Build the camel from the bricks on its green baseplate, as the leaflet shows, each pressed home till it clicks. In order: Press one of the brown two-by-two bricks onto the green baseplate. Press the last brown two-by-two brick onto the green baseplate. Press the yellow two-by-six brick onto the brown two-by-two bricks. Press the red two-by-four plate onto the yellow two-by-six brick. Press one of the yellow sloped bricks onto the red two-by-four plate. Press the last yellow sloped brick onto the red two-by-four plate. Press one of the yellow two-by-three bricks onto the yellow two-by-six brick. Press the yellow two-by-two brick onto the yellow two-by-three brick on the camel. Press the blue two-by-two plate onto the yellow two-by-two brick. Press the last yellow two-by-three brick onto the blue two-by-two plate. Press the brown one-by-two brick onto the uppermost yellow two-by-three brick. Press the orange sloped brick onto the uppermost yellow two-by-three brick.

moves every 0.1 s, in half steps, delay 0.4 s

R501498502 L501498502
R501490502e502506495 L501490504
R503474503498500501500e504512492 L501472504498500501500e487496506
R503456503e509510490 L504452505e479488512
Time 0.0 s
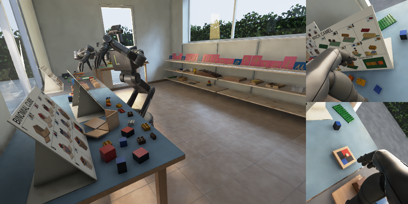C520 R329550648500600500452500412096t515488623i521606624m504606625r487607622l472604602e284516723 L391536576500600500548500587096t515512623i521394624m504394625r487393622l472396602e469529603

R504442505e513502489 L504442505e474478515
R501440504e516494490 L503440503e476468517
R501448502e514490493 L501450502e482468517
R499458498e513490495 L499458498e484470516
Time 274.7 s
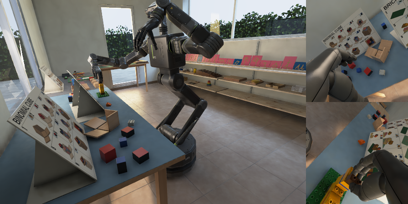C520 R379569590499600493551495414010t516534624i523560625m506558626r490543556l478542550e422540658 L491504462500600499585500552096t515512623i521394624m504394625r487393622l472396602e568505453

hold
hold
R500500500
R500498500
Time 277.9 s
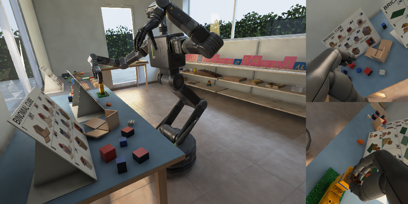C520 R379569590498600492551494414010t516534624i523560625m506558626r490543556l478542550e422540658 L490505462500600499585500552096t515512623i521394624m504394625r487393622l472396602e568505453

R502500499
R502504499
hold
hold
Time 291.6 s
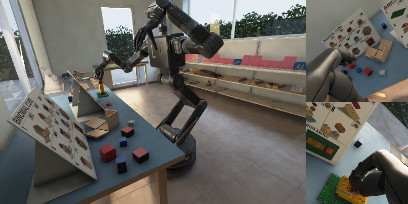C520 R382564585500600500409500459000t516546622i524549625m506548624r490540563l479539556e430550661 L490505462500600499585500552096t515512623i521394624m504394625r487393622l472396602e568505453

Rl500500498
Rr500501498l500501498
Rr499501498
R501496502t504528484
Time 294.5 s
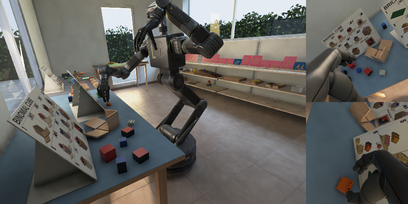C520 R411588521500600500504500400045t515517624i524577625m506577625r490540566l478539559e427557618 L490505461500600499585500552096t515512623i521394624m504394625r487393622l472396602e568505453

R499496504
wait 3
R501508504500504500500
R503520508500506500500
R501530510500508500500
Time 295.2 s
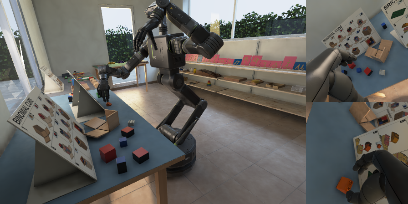C520 R411588522500600500504500400045t515517624i524577625m506577625r490540566l478539559e427557618 L490505461500600499585500552096t515512623i521394624m504394625r487393622l472396602e568505453

R501530508498506501500
R499528504
R501522504
R501514502
R503510501
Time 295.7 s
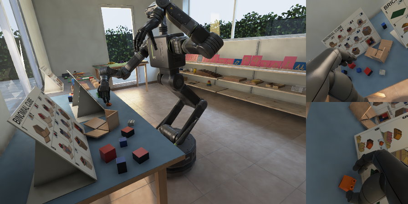C520 R411592523500600500500500400045t515517624i524577625m506577625r490540566l478539559e429560620 L490505461500600499585500552096t515512623i521394624m504394625r487393622l472396602e568505453

hold
hold
hold
Rt500502500i500497500m500497500
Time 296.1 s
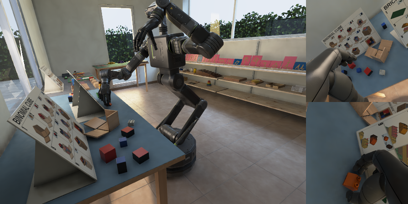C520 R411596523500600500499500400045t515517624i524577625m506577625r490540566l478539559e430561620 L490505461500600499585500552096t515512623i521394624m504394625r487393622l472396602e568505453

Rt500505500i500495500m500495500
Ri500495500m500495500
Rt500504500i500495500m500495500
Rt500503500i500495500m500495500
Rt500503500i500495500m500495500
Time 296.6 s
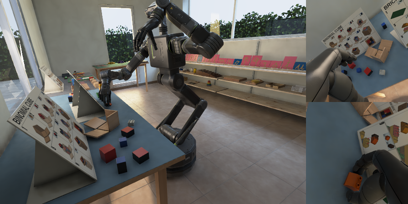C520 R411597523500600500499500400041t515518624i524575625m506574625r490540566l478539559e430561620 L490505461500600499585500552096t515512623i521394624m504394625r487393622l472396602e568505453

Rt499503500i500495500m500495500
Rt499500500i500495500m500495500
Rt500506499i499497499m500497499
Rt502521495i499491497m500491496r500500497l501500498
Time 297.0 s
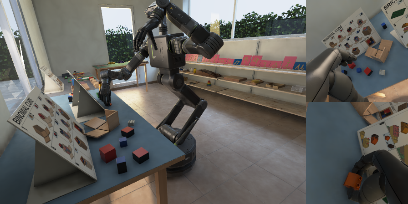C520 R411597523499600500499500400030t516523624i524568626m506568625r490540566l478539559e430561620 L490505461500600499585500552096t515512623i521394624m504394625r487393622l472396602e568505453

Rt504535488i498486495m499486493
Rt504537485i498483494m499484492r500500497l501501497
Rt504537485i497481494m499482492r500500497
Rr500500497l501501498
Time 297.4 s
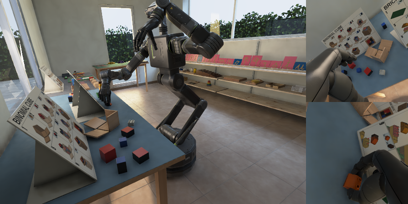C520 R411597523499600500499500400027t515523624i524566625m506566625r490540566l478539559e430561620 L490505461500600499585500552096t515512623i521394624m504394625r487393622l472396602e568505453

R499490503r500500497l500500498
R498476501i498480493r500500497l500500498
R491460511500506500500
R483454531500516500500r500501497l500501498
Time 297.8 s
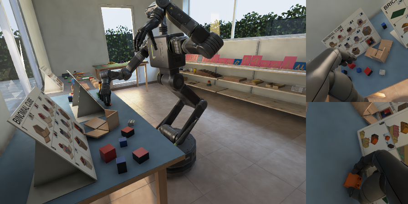C520 R411597523499600500499500400025t515525624i523566626m506565625r490540562l479540556e430561620 L490505461500600499585500552096t515512623i521394624m504394625r487393622l472396602e568505453

R471448558500530500500
R463446582500542500500
R455442598500550500500r500501499l500501498
R455444602502554499500
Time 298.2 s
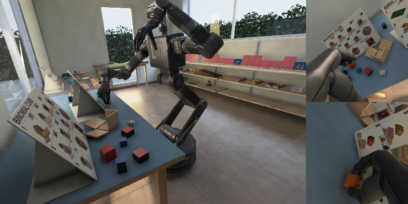C520 R410591525499600500495500400025t515525624i524566626m506566625r490540559l479540553e429560622 L490505461500600499585500552096t515512623i521394624m504394625r487393622l472396602e568505453

R453444603502556499500
R454444600502554499500r499501499
R451444603500556500500
R451442605502554499500
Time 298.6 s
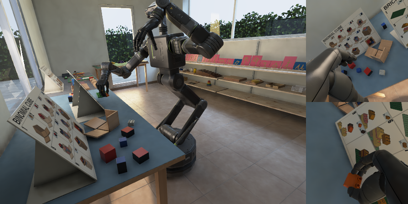C520 R402580542499600500464500407025t515525624i524566626m506566625r490542557l478542551e428558636 L490505462500600499585500552096t515512623i521394624m504394625r487393622l472396602e568505453

R450444608502556499500
R447444605502556499500
R453456596500552500500
R460468581502544499500
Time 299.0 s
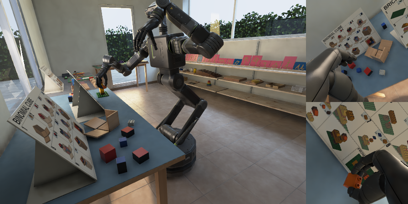C520 R393570562500600500433500426025t515525624i524566626m506566625r490542556l478542551e428554649 L490505461500600499585500552096t515512623i521394624m504394625r487393622l472396602e568505453

R473490558502530499500
R482510529
R492520509
R498514501
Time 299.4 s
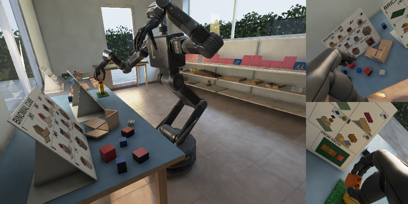C520 R384561581500600500412500453025t515525624i524566626m506566625r490542556l478542551e428550658 L490505462500600499585500552096t515512623i521394624m504394625r487393622l472396602e568505453

hold
hold
hold
hold
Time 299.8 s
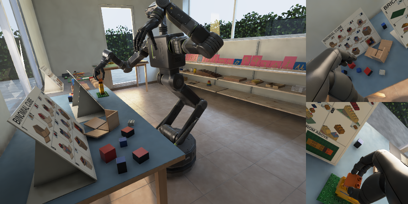C520 R382563584500600501409500459025t515525624i524566626m506566625r490542556l478542551e429550660 L490505462500600499585500552096t515512623i521394624m504394625r487393622l472396602e568505453

hold
R499498498
hold
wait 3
R501500504498500501500
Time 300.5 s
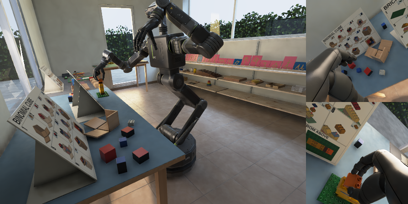C520 R382563584500600501409500459025t515525624i524566626m506566625r490542556l478542551e429550660 L490505462500600499585500552096t515512623i521394624m504394625r487393622l472396602e568505453

R499504504496498499500
R499506504496498499500
R499506503
R501508502
R501508502
R501508502
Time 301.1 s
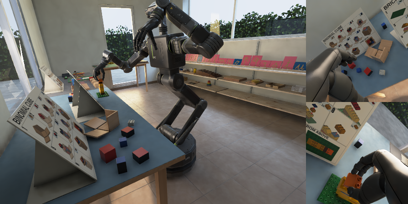C520 R381564584500600499409500458025t515525624i524566626m506566625r490542556l478542551e430550661 L490505462500600499585500552096t515512623i521394624m504394625r487393622l472396602e568505453

R501506502
R499506503
R497506503
R499506503
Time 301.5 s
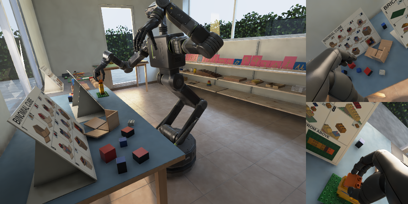C520 R382565584500600499409500458025t515525624i524566626m506566625r490542556l478542551e431551662 L490505462500600499585500552096t515512623i521394624m504394625r487393622l472396602e568505453

R501506502
R501508502
R501508502
R500508500
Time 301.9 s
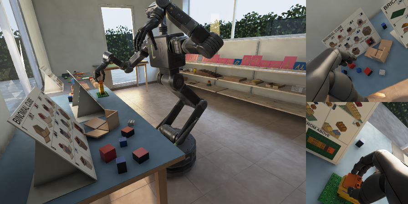C520 R381567585500600499409500458025t515525624i524566626m506566625r490542556l478542551e432551662 L490505462500600499585500552096t515512623i521394624m504394625r487393622l472396602e568505453

R500506500
R501508502
R499512503
R499514503
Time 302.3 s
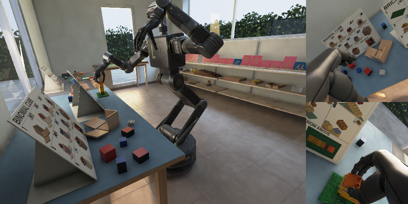C520 R381569585500600499409500458025t515525624i524566626m506566625r490542556l478542551e432552663 L490505462500600499585500552096t515512623i521394624m504394625r487393622l472396602e568505453

R499518503
R499520503
R499522503
R499522504
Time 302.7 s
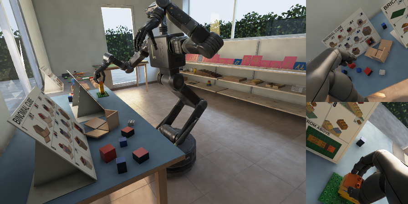C520 R381569585500600498409499458025t515525624i524565626m506565625r490542556l478542551e433552663 L491505462500600499585500552096t515512623i521394624m504394625r487393622l472396602e568505453

R499526504
R498526505
hold
R496502501500500500500
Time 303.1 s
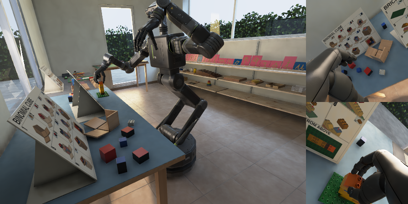C520 R381570585499600498409498458025t516525624i524565626m506565625r490542556l478542551e433552663 L491505462500600499585500552096t515512623i521394624m504394625r487393622l472396602e568505453

hold
hold
hold
hold
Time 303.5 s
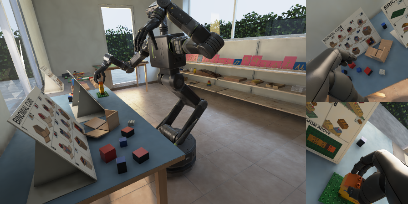C520 R381570585499600498409498458025t516525624i524565625m506565625r490542556l478542551e433552663 L491505462500600499585501552096t515512623i521394624m504394625r487393622l472396602e568505453

R500498500
hold
hold
hold
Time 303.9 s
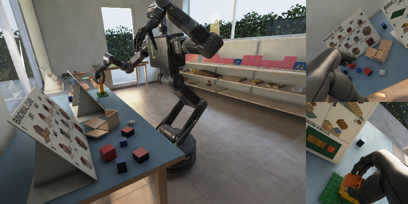C520 R381570585499600498409498458025t516525624i524565626m506565625r490542556l478542551e433552663 L490505462500600499585500552096t515512623i521394624m504394625r487393622l472396602e568505453

Rt502523493i498488496m499489495
Rt500504499i500498499m500498499
Rt500499500i500501500m500501500
Rt500499500i500501500m500501500
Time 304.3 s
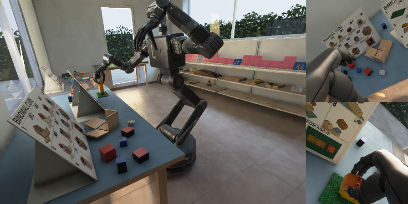C520 R381570585499600498409498458026t516525624i524566626m506566625r490542556l478542551e433552663 L490505462500600499585500552096t515512623i521394624m504394625r487393622l472396602e568505453

R501500502t500499500i500502500m500502500
Rt500498500i500502500m500502500
Rt500494500i500507500m500507500r500499502l500499502
Rt500490500i500511500m500512500r500499504l500499503
Rt500490500i500512500m500511500r501497505l501498506
Rt500494500i500507500m500507500r500499506l500499504
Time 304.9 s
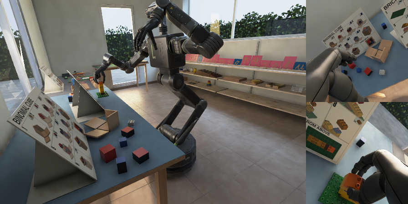C520 R381570585499600498409498458031t515522624i524568626m506568625r490542556l478542551e433552663 L490505462500600499585500552096t515512623i521394624m504394625r487393622l472396602e568505453

Rl500500502
Rr500501503l500500502
R500494500r500500502
R500482500r500500502
